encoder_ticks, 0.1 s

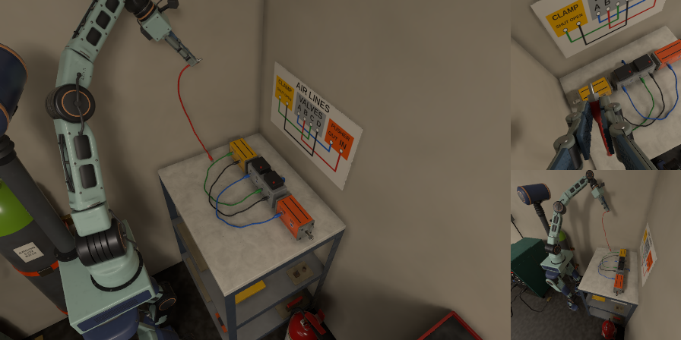R joints -81 32 -62 43 6 94 44, 465 362 1428, 55 -12 -83, -21 -98 0, 13. Torso joints 402. Base. Camera 132 -599 1947, 37 59 -72, 86 -51 2
1122,2409,1338,2537,2113,3114,2546,13,402,0,0,2048

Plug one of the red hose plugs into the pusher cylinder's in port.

1122,2409,1338,2536,2114,3114,2546,0,402,0,0,2048
